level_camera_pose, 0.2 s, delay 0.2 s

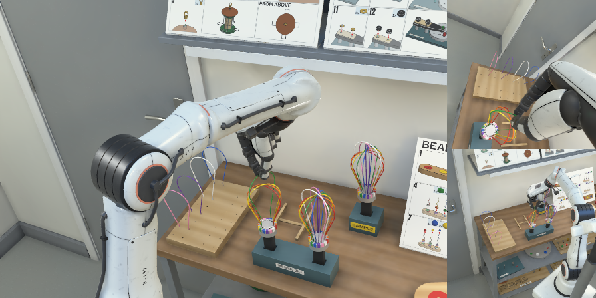R -22 809 1038, 2 100 -3, -59 4 81, 0, tips 22 56 177, 24 76 179, 9 62 98, -14 58 86, -31 57 78. Base. Camera 1098, -8 57 81, 99 14 0
R495702509502600497441504581000t500500500i500500500m500500500r500500500l500500500 B500500500

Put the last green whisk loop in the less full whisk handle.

R495703509t501504499i501496499l501500500
